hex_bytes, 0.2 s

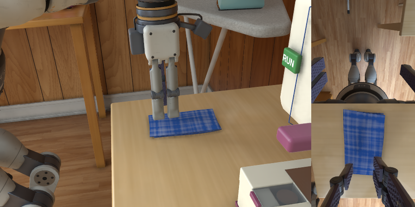R -1 264 484, 2 100 0, 14 0 -99, 36. L -158 41 764, 0 100 0, 13 0 -99, 120. Camera 313, -3 48 88, 100 6 0

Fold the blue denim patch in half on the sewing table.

7957FE8D3800800801B337FF801800800800801000
